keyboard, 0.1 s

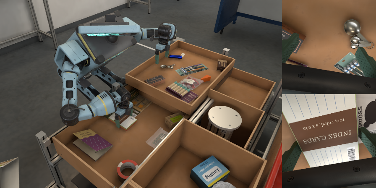R -87 1026 1005, 1 100 1, 62 -1 78, 110. L 159 802 1383, 0 100 -1, 62 1 79, 110. Base. Camera 1451, 1 63 78, 100 -2 0

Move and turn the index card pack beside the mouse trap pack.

-
